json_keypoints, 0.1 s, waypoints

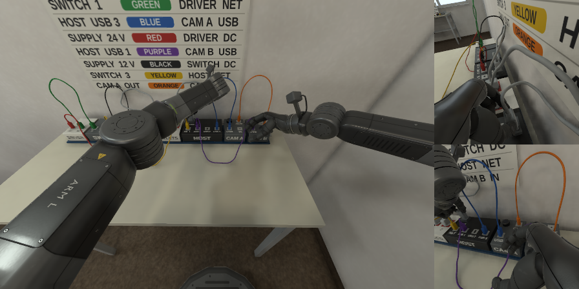R 568 -122 128, 0 71 -71, 100 -1 -1, 47, tips 15 16 124, 24 78 125, 7 78 125, -10 41 65, -22 39 59. L 737 120 109, 48 8 -87, 7 -100 -5, 8, tips 15 -34 124, 16 -68 125, 7 -45 63, -10 -43 56, -22 -42 51. Base. Head 0 35. Camera 165 -2 467, 71 0 -70, 0 -100 0
{"right": {"points": [567.4, -207.2, 213.2, 534.2, -122.1, 128.4, 601.0, -122.6, 128.1], "thumb": [15.3, 15.9, 124.4], "index": [23.8, 77.7, 125.3], "middle": [6.5, 77.6, 125.0], "ring": [-10.0, 40.7, 65.5], "little": [-21.6, 39.3, 59.2]}, "left": {"points": [679.5, 110.5, 214.1, 737.8, 105.8, 108.4, 736.0, 133.3, 109.8], "thumb": [15.2, -34.0, 123.7], "index": [15.8, -68.4, 124.7], "middle": [6.8, -44.8, 62.6], "ring": [-10.0, -43.0, 55.9], "little": [-22.2, -41.6, 51.1]}, "base": [0.0, 0.0, 0.000], "head": [0.002, 0.611]}

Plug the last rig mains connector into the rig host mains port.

{"right": {"points": [567.2, -208.5, 212.8, 533.8, -122.8, 128.8, 601.1, -123.3, 128.5], "thumb": [15.6, 15.6, 124.3], "index": [23.6, 77.9, 125.0], "middle": [6.5, 78.2, 124.9], "ring": [-10.0, 40.9, 65.0], "little": [-21.3, 39.4, 58.4]}, "left": {"points": [679.2, 111.1, 210.0, 737.5, 109.6, 104.6, 736.3, 129.5, 105.6], "thumb": [16.9, -49.7, 118.4], "index": [17.2, -52.4, 120.7], "middle": [6.8, -44.8, 62.5], "ring": [-10.1, -43.1, 55.6], "little": [-21.6, -41.7, 52.1]}, "base": [-0.1, 0.3, 0.000], "head": [0.002, 0.603]}
